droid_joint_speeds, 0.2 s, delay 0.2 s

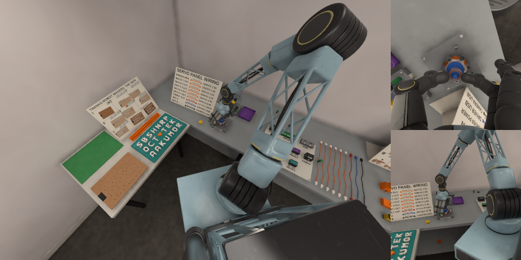R joints 49 43 39 120 -50 34 -75, 589 -172 72, 1 -1 -100, -18 98 -1, 23, tips 0 -26 158, 30 96 176, 0 21 160, -30 95 176. Torso joints 502. Base. Camera 9 186 871, 54 -13 -83, -24 -97 0

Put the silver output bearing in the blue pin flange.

[-0.04, 0.03, -0.04, 0.00, -0.03, -0.03, 0.03, 0.94, 0.000, 0.000, 0.000, 0.000, 0.000, 0.000, 0.000, 0.000, 0.000, 0.000, 0.000, 0.000, -0.001, 0.000, 0.000, 0.00]
